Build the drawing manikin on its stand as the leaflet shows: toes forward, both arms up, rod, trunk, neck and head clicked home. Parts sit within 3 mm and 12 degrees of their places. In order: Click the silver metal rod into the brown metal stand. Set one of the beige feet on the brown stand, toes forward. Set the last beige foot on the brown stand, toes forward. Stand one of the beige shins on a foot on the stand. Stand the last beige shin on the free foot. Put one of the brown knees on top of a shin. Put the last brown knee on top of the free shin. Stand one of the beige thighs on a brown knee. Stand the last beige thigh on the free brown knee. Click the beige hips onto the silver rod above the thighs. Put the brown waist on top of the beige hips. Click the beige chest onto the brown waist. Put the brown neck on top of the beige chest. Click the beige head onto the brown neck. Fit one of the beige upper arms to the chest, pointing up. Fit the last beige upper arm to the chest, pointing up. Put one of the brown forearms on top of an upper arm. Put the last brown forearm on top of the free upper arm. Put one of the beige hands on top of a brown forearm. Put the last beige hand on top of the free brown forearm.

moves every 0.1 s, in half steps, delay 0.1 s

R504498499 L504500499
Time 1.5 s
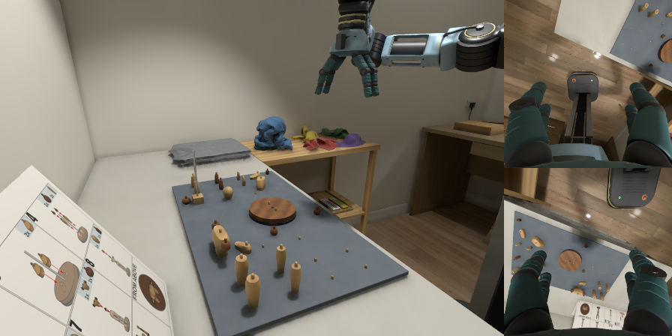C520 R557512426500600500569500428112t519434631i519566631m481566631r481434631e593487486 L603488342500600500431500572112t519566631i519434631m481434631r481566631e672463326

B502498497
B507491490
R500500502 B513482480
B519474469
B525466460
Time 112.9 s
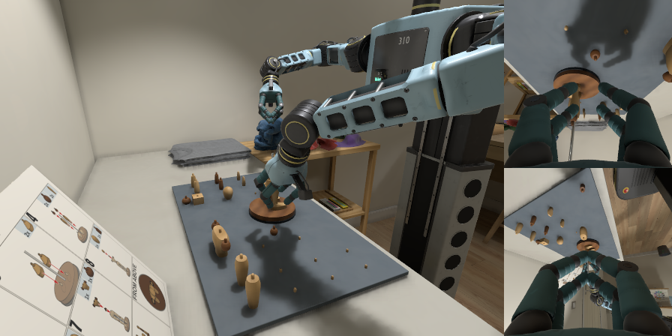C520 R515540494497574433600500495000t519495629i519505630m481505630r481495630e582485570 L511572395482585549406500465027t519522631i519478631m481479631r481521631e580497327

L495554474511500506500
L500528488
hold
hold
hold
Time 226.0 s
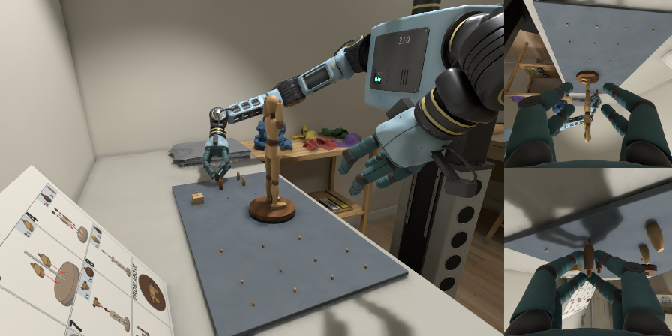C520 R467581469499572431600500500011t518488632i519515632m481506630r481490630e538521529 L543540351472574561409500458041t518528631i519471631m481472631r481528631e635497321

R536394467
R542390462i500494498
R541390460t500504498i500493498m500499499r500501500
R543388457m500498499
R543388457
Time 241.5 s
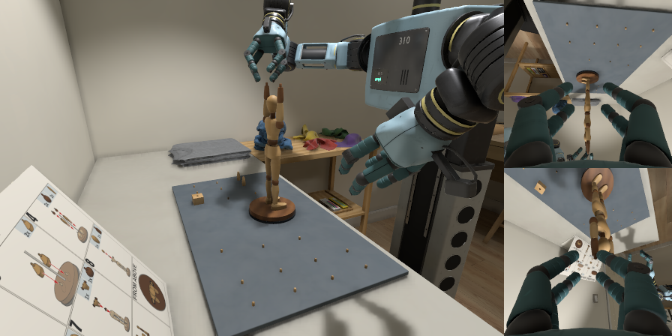C520 R505503436479579443594500466024t519480631i519520631m481520631r481481631e533488536 L543540351472574561409500458041t518528631i519471631m481472631r481528631e635497321

R458590591513534493500
R459596587513536493500
R461598583513536493500
R462602580511536494500e533514536
R464602580511536492500e530514531
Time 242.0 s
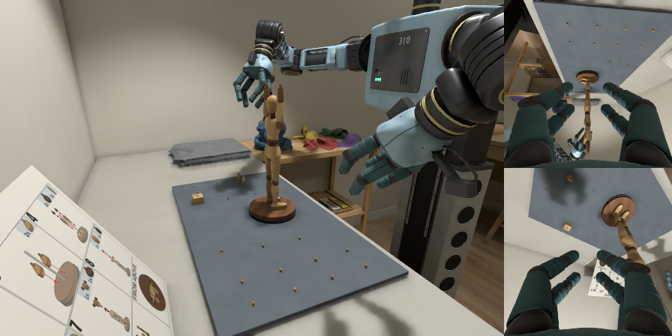C520 R496523455470585457582500443024t519480631i519520631m481520631r481481631e541494547 L543540351472574561409500458041t518528631i519471631m481472631r481528631e635497321

R464604580511536492500
R466604578511536492500
R469610571511536492500
R473616560508536490500
R480624545508536490500
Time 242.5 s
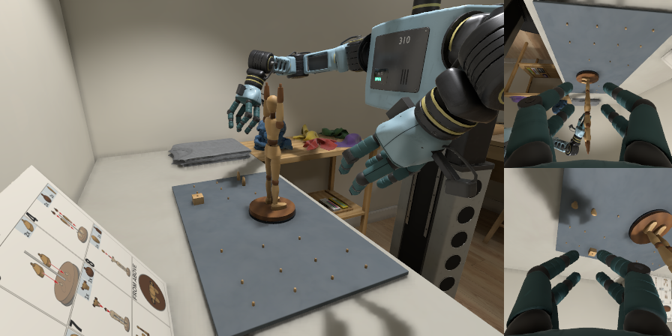C520 R487545472466590471565500424024t519480631i519520631m481520631r481481631e547498552 L543540351472574561409500458041t518528631i519471631m481472631r481528631e635497321

R485626529506534491500
R493624516506532491500
R498612509507530493500
R500576502505522495500
R502538500
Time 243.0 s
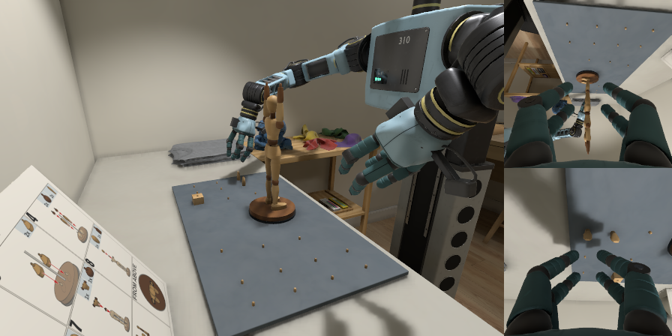C520 R484572479468594484544500410024t519480631i519520631m481520631r481481631e546506549 L543540351472574561409500458041t518528631i519471631m481472631r481528631e635497321

R502510500500504500500
hold
hold
hold
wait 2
R500500500
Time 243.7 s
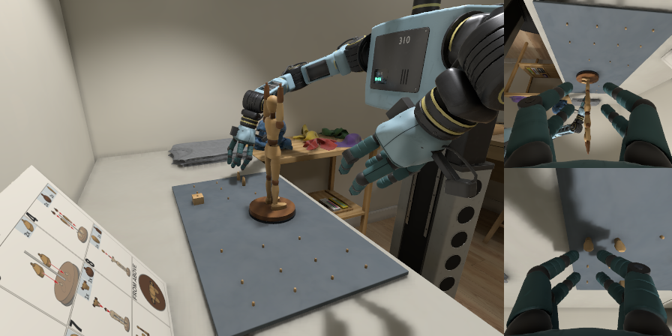C520 R484577479468594487539500408024t519480631i519520631m481520631r481481631e545508547 L543540351472574561409500458041t518528631i519471631m481472631r481528631e635497321

Re495494497
hold
R502498500
hold
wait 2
R496518499500504500500t500497500i500503500m500503500r500496500
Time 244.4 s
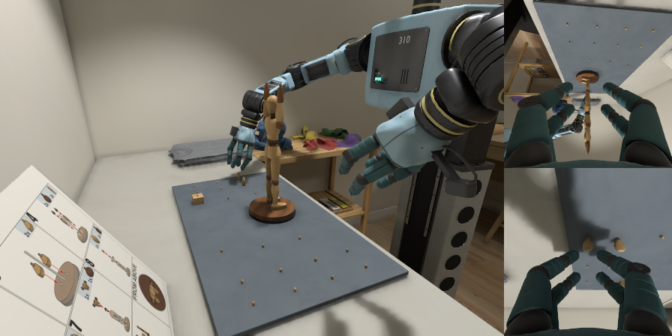C520 R484577478468594487539500408024t519480631i519520631m481520631r481481631e544508547 L543540351472574561409500458041t518528631i519471631m481472631r481528631e635496321

R491536498500510500500
R489544496r500497500
R489538496
R494524499
hold
